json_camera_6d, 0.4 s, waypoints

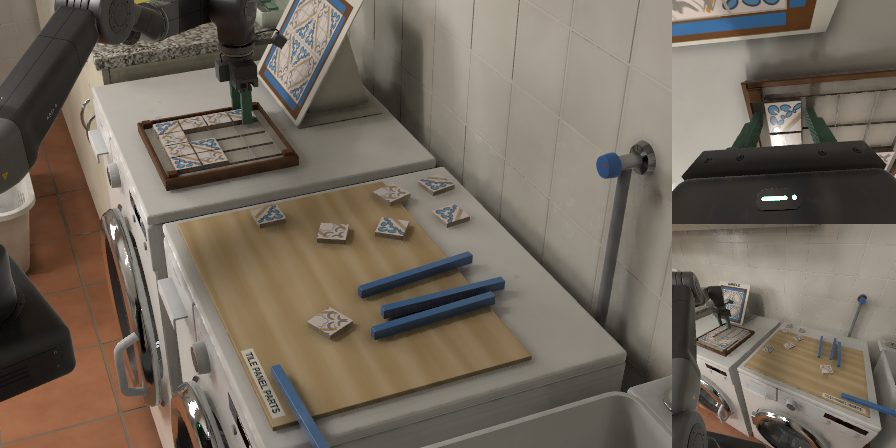R -194 -233 2038, 1 84 54, 36 49 -79, 62. Base. Camera 928, -1 -84 -54
{"arm": {"position": [-0.194, -0.233, 2.038], "rotation": [0.931, -0.206, 0.301, 0.364, 0.495, -0.789], "gripper": 0.062}, "base": [0.000, 0.000, 0.000]}

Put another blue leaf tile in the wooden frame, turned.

{"arm": {"position": [-0.181, -0.254, 2.008], "rotation": [0.931, -0.207, 0.300, 0.364, 0.495, -0.789], "gripper": 0.062}, "base": [0.000, 0.000, 0.000]}
